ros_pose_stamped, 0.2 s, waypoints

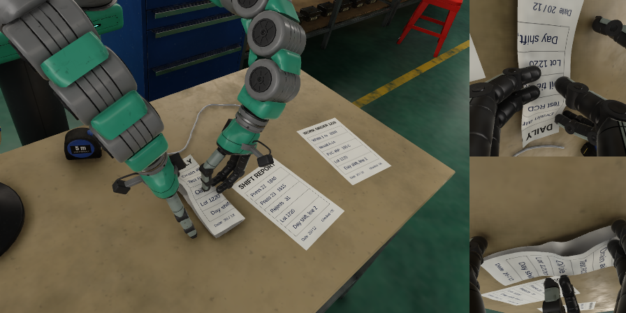R 783 -56 20, 13 36 -92, -90 43 4, 126, tips 0 -73 146, 12 72 147, -12 72 147. L 808 10 44, -8 -43 -90, -15 -89 44, 14, tips 0 16 146, 12 -15 146, -12 -15 146. Camera 1099 -372 602, -39 60 -70, 74 66 14
right_pose: {position: {x: 0.7828, y: -0.0564, z: 0.0197}, orientation: {x: -0.522, y: 0.830, z: 0.120, w: 0.153}}
right_gripper: {position: 0.1261}
right_thumb: {thumb_x: 0.0000, thumb_y: -0.0727, thumb_z: 0.1457}
right_index: {index_x: 0.0115, index_y: 0.0719, index_z: 0.1465}
right_middle: {middle_x: -0.0115, middle_y: 0.0716, middle_z: 0.1468}
left_pose: {position: {x: 0.8079, y: 0.0101, z: 0.0438}, orientation: {x: 0.971, y: -0.081, z: -0.021, w: 0.225}}
left_gripper: {position: 0.0143}
left_thumb: {thumb_x: 0.0000, thumb_y: 0.0162, thumb_z: 0.1456}
left_index: {index_x: 0.0115, index_y: -0.0150, index_z: 0.1464}
left_middle: {middle_x: -0.0115, middle_y: -0.0155, middle_z: 0.1465}

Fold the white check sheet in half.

right_pose: {position: {x: 0.7829, y: -0.0561, z: 0.0195}, orientation: {x: -0.516, y: 0.834, z: 0.119, w: 0.154}}
right_middle: {middle_x: -0.0115, middle_y: 0.0706, middle_z: 0.1468}
left_pose: {position: {x: 0.8069, y: 0.0111, z: 0.0378}, orientation: {x: 0.971, y: -0.081, z: -0.021, w: 0.224}}
left_gripper: {position: 0.0145}
left_thumb: {thumb_x: 0.0000, thumb_y: 0.0163, thumb_z: 0.1456}
left_index: {index_x: 0.0115, index_y: -0.0157, index_z: 0.1465}
left_middle: {middle_x: -0.0115, middle_y: -0.0156, middle_z: 0.1465}
